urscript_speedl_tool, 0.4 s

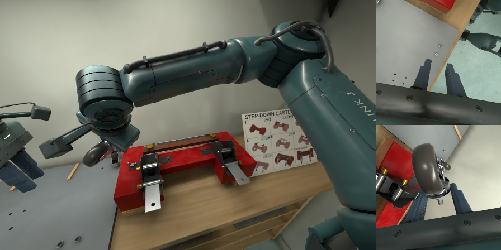R -205 216 271, -43 77 47, -79 -57 21, 43. L -351 249 178, 11 99 -2, 46 -7 -88, 28. Base. Head -15 31. Camera 521, 0 52 86, 100 0 0

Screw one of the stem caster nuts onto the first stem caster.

speedl(in_tool([-0.066, 0.002, 0.012, -0.63, -0.86, -1.49]), a=5) # right
rq_move(176) # right
speedl(in_tool([-0.084, 0.014, 0.270, 0.15, -0.08, -1.28]), a=5) # left
rq_move(191) # left
set_base([0.000, 0.000, 0.000])
set_head([0.00, 0.00])
